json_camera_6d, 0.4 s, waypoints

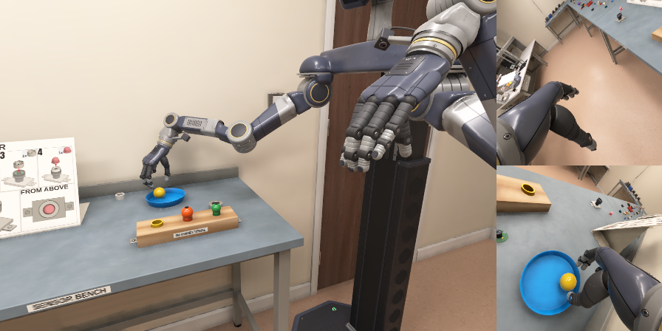R -348 61 1080, 2 94 33, -64 26 -72, 57, tips 15 11 124, 24 82 125, 6 82 125, -10 40 66, -22 39 59. L 191 -16 407, 2 96 29, 90 -14 41, 96, tips 15 12 123, 21 -106 124, 4 -106 125, -13 -107 122, -28 -104 102. Base. Camera 439, -2 -96 -29
{"right": {"position": [-0.348, 0.061, 1.080], "rotation": [0.764, 0.201, -0.613, -0.644, 0.265, -0.717], "gripper": 0.057, "thumb": [0.015, 0.011, 0.124], "index": [0.024, 0.082, 0.125], "middle": [0.006, 0.082, 0.125], "ring": [-0.010, 0.040, 0.066], "little": [-0.022, 0.039, 0.059]}, "left": {"position": [0.191, -0.016, 0.407], "rotation": [-0.435, -0.254, 0.864, 0.900, -0.143, 0.411], "gripper": 0.096, "thumb": [0.015, 0.012, 0.123], "index": [0.021, -0.106, 0.124], "middle": [0.004, -0.106, 0.125], "ring": [-0.013, -0.107, 0.122], "little": [-0.028, -0.104, 0.102]}, "base": [0.000, 0.000, 0.000]}

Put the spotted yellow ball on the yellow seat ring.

{"right": {"position": [-0.349, 0.101, 1.093], "rotation": [0.765, 0.211, -0.609, -0.644, 0.268, -0.716], "gripper": 0.056, "thumb": [0.015, 0.011, 0.124], "index": [0.024, 0.082, 0.125], "middle": [0.006, 0.082, 0.125], "ring": [-0.010, 0.040, 0.066], "little": [-0.021, 0.039, 0.059]}, "left": {"position": [0.191, -0.016, 0.407], "rotation": [-0.435, -0.254, 0.864, 0.900, -0.143, 0.411], "gripper": 0.096, "thumb": [0.015, 0.012, 0.123], "index": [0.021, -0.106, 0.124], "middle": [0.004, -0.106, 0.125], "ring": [-0.013, -0.107, 0.122], "little": [-0.028, -0.104, 0.102]}, "base": [0.000, 0.000, 0.000]}
